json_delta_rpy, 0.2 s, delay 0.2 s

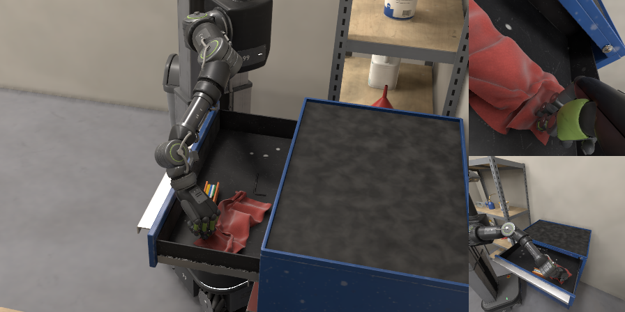R 564 -425 864, 1 -11 -99, 94 35 -3, 0, tips 18 49 111, 26 61 113, 6 59 113, -12 41 95, -23 36 70. Camera 1634 -1031 1976, -68 44 -58, 53 85 2

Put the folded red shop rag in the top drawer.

{"arm": {"position": {"x": -0.2, "y": 0.2, "z": 3.0}}}
